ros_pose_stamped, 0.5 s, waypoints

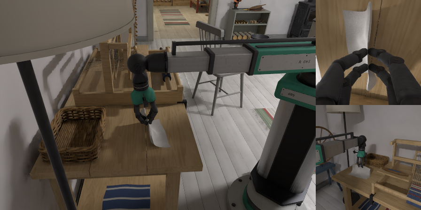R 584 -477 800, -9 8 -99, 81 -58 -12, 0, tips 18 -7 148, 18 7 148, -18 7 148, -18 -7 148. Camera 1138 65 1358, -64 -55 -54, -66 75 1
pose: {position: {x: 0.5842, y: -0.4768, z: 0.7999}, orientation: {x: -0.889, y: -0.454, z: 0.023, w: 0.056}}
gripper: {position: 0.0000}
thumb: {thumb_x: 0.0183, thumb_y: -0.0075, thumb_z: 0.1480}
index: {index_x: 0.0184, index_y: 0.0069, index_z: 0.1481}
middle: {middle_x: -0.0184, middle_y: 0.0073, middle_z: 0.1479}
ring: {ring_x: -0.0184, ring_y: -0.0071, ring_z: 0.1481}

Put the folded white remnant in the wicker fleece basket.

pose: {position: {x: 0.7394, y: -0.5995, z: 0.8174}, orientation: {x: -0.899, y: -0.392, z: 0.077, w: 0.181}}
thumb: {thumb_x: 0.0183, thumb_y: 0.0082, thumb_z: 0.1403}
index: {index_x: 0.0184, index_y: -0.0146, index_z: 0.1374}
middle: {middle_x: -0.0184, middle_y: -0.0132, middle_z: 0.1370}
ring: {ring_x: -0.0184, ring_y: 0.0137, ring_z: 0.1374}
